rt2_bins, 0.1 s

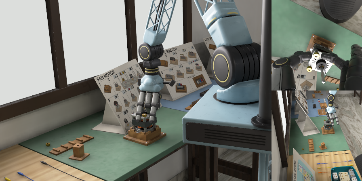R 488 -288 920, 0 0 -100, -7 100 0, 26, tips 0 -26 158, 30 114 166, 0 23 159, -30 112 167. Base. Camera -184 1257 1524, 42 -86 -29, -90 -42 -6

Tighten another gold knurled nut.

0 128 128 128 128 128 158 212 128 128 128 128 131 125 128 128 128 128 130 126 128 128 128
